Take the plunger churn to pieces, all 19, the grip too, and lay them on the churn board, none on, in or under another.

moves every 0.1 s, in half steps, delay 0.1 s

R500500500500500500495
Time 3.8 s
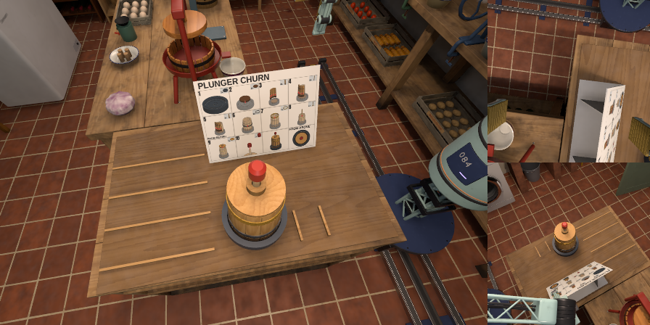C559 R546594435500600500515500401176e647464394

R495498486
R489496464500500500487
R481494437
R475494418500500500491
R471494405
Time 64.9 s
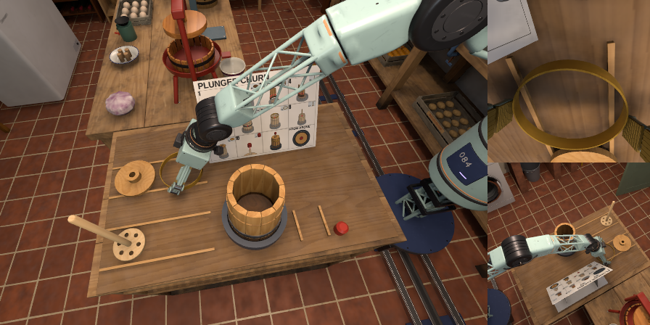C559 R435683353451587506487500401162e576545353

hold
hold
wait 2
R499480499
R499458499
R503430497
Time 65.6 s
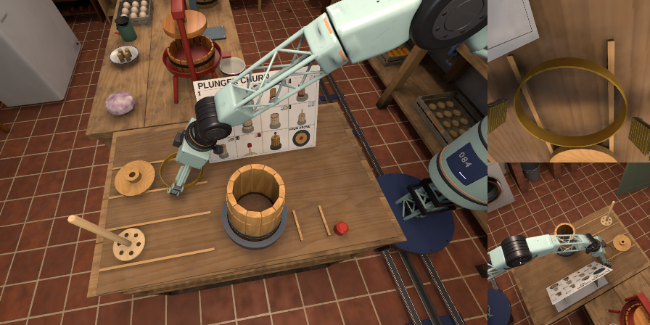C559 R435681353450587506488500401176e576544353

R507420496500502500500
R516410488503506503500
R527410479504510504500
R534412469505514506500
R540414470507516507500
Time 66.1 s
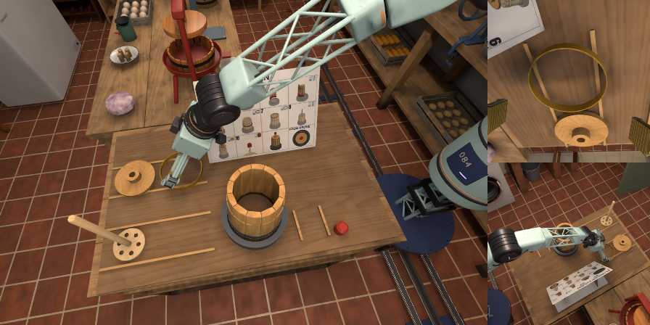C559 R438661350448585509484500401176e584528350

R543416467507516507500
R544416466507518507500
R544416466508518506500
R544416466509518508500
R546416464508520509500
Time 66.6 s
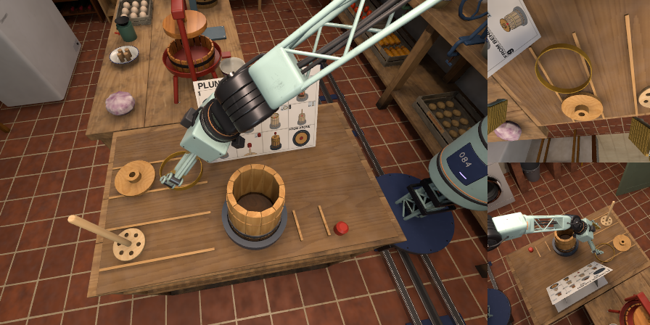C559 R450638341443579520470502405176e597507340

R550422463508520509500
R559432458509522510500
R568444456511526512500
R576460453512528513500
R583472452512528513500
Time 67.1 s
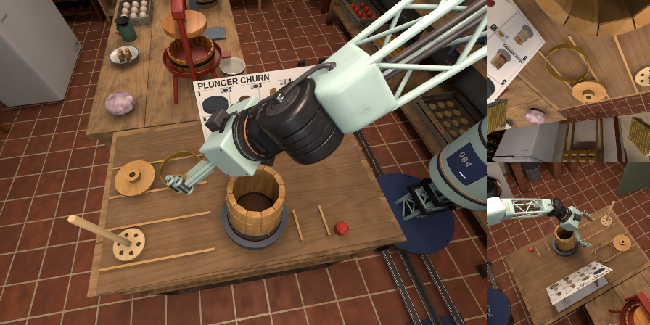C559 R467617330439570537451503413176e611493328

R588484451513530515500
R588492451513530515500
R589498450513530515500
R589502452512532513500
R576520459512528511500
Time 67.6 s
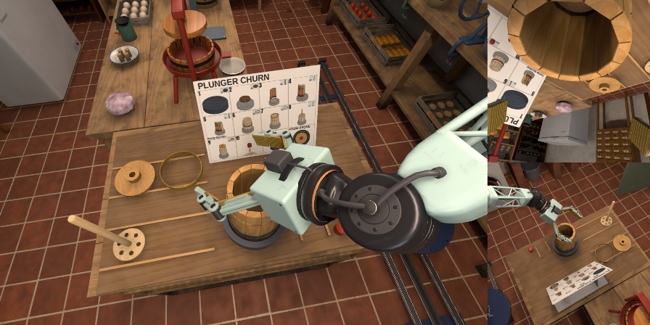C559 R490614316440557556431500427176e621489310

R557542468511522509500
R532564482507516505500
R515576492
R503582500
R501580499
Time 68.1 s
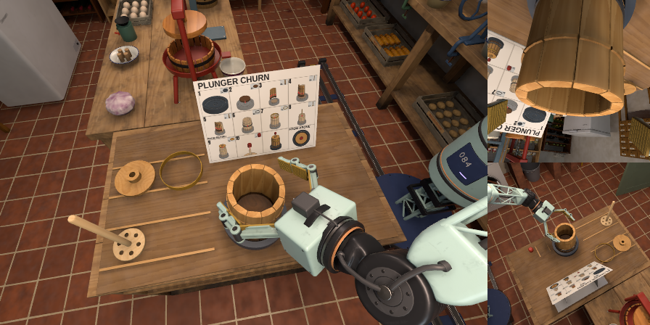C559 R501626311445551567422499437176e619499296

R501578499
R501578501
R501576501500498500500
R500574500
R500562500
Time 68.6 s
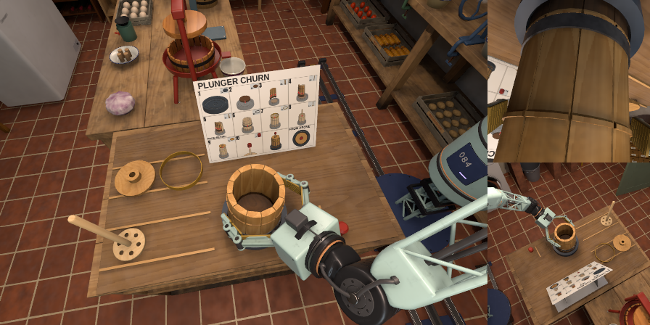C559 R501649311446550568422500437176e611513291

R500546500
R501524501
R500508500
R500500500
hold
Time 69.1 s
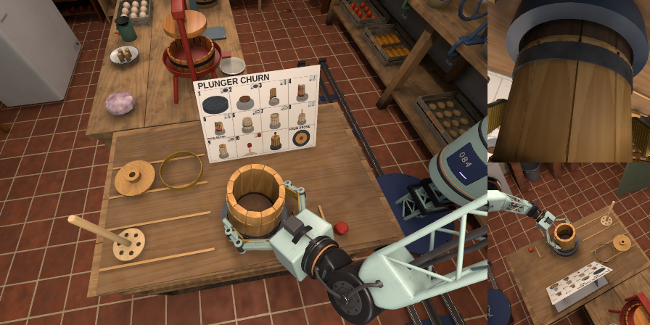C559 R501657311445550567422500437176e607520289

R500500500
R500506500
R500514500
R500522500
R500526500
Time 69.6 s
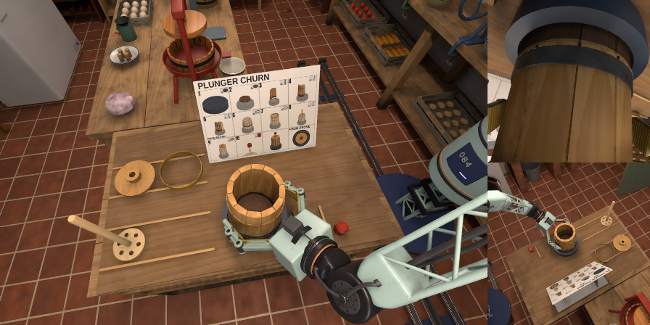C559 R501658311446550567422500437176e607520289

R500528500
R500526500
R500522500
R503518500500500500500
hold
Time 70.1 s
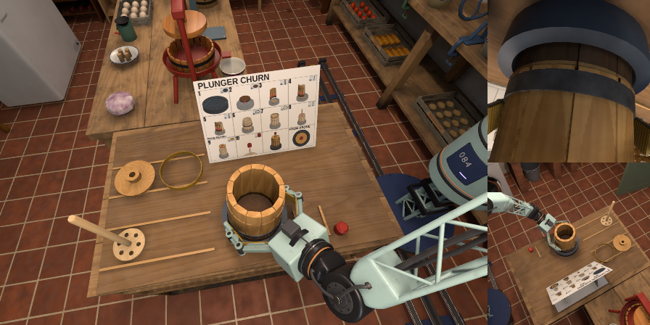C559 R501666311446550567422500437176e605525288

R500502500
hold
hold
R500500500500500500460
R500500500500500500460
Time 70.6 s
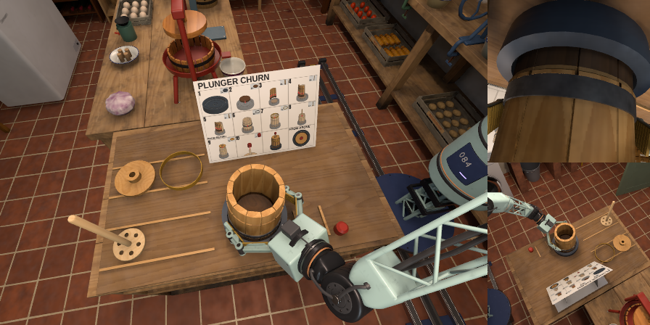C559 R501666311446550567422500437176e604526287

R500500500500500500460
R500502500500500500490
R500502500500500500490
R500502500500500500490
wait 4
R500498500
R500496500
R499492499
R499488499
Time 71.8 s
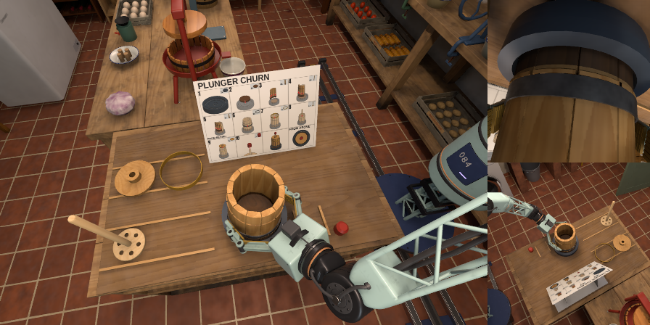C559 R501666311446550567422500437167e604526287

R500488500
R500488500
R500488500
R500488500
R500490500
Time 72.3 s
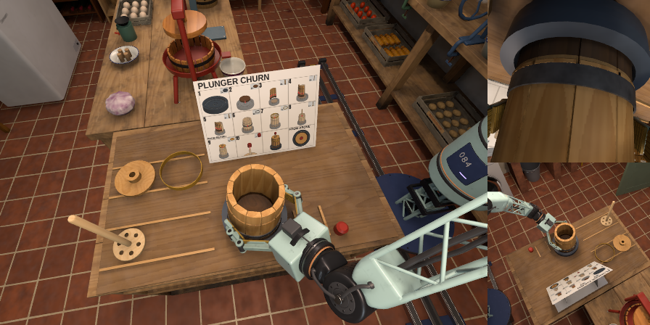C559 R501663311446550567422500437167e605524288

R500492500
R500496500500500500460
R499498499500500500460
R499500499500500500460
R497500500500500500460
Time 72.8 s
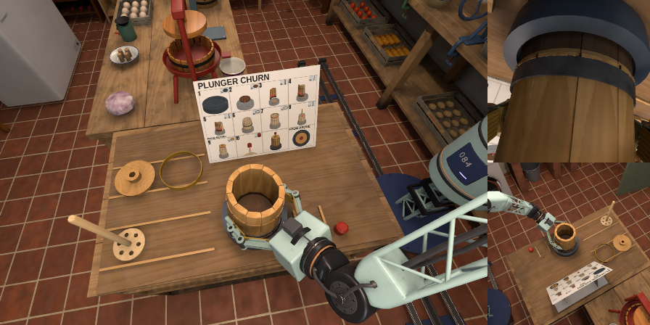C559 R501661311446550567422500437155e606522288

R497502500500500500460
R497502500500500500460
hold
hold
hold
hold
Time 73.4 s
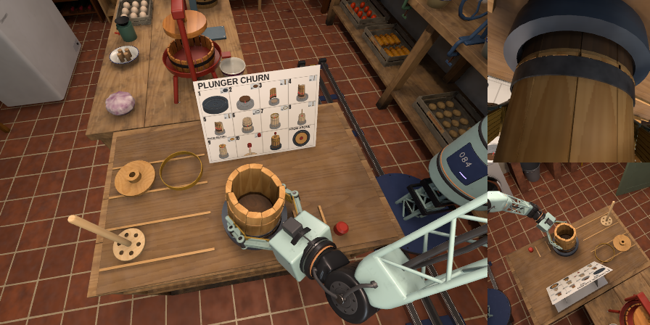C559 R501661311446550567422500437153e606522288

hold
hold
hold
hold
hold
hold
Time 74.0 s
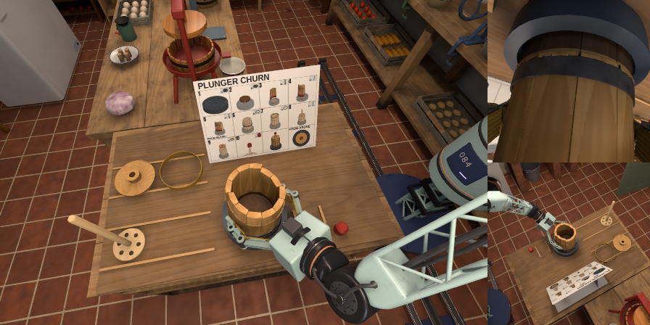C559 R501661311446550567422500437152e606522288

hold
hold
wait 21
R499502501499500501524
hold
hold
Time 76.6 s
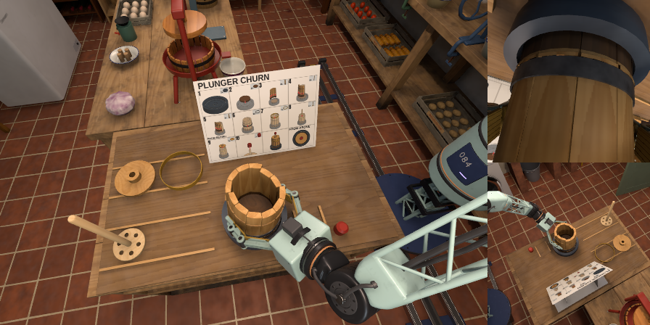C559 R501661311446550567422500437152e606522288

hold
hold
hold
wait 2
R500504500
R500510500
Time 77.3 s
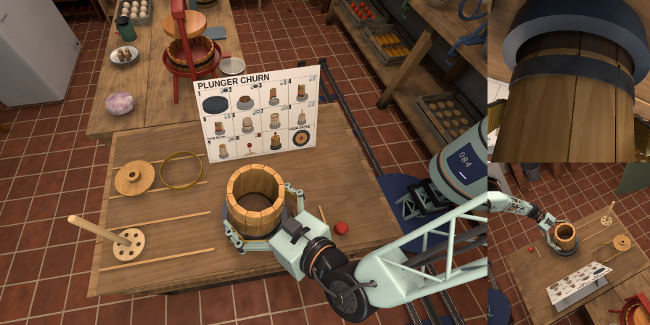C559 R501661311446551567422499437176e606522288

R500514500
R500514500
R500516500
R499516501
R499514501
